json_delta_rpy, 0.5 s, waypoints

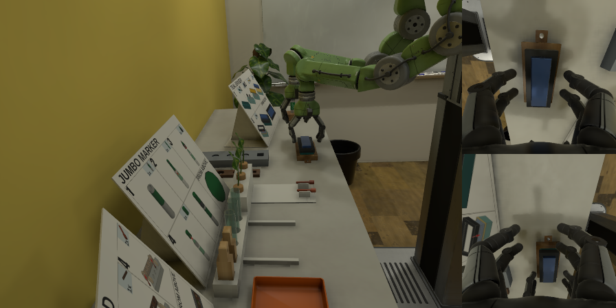R 438 -241 99, 0 0 -100, -100 0 0, 59, tips 18 -38 146, 18 38 147, -18 38 147, -18 -38 146. L 410 -86 69, 0 -1 -100, 100 1 0, 76, tips 18 47 146, 18 -45 147, -18 -45 147, -18 46 147. Base. Camera 525 1158 526, 13 -92 -38, -99 -11 -8

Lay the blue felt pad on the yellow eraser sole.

{"right": {"position": {"x": -0.1, "y": 0.1, "z": 0.0}, "rotation": {"roll": -0.1, "pitch": 0.0, "yaw": 0.0}, "thumb": {"thumb_x": 0.0, "thumb_y": -0.4, "thumb_z": 0.0}, "index": {"index_x": 0.0, "index_y": 0.4, "index_z": 0.0}, "middle": {"middle_x": 0.0, "middle_y": -0.5, "middle_z": 0.0}, "ring": {"ring_x": 0.0, "ring_y": -0.4, "ring_z": 0.0}}, "left": {"position": {"x": -14.9, "y": 36.9, "z": 60.3}, "rotation": {"roll": 0.6, "pitch": 0.1, "yaw": 0.0}, "grip": 0.65, "thumb": {"thumb_x": 0.0, "thumb_y": 1.4, "thumb_z": -0.3}, "index": {"index_x": 0.0, "index_y": -4.0, "index_z": 0.0}, "middle": {"middle_x": 0.0, "middle_y": -4.2, "middle_z": -0.2}, "ring": {"ring_x": 0.0, "ring_y": 3.6, "ring_z": 0.4}}, "base": {"forward": -0.1, "left": 0.0, "turn_left": 0.0}}
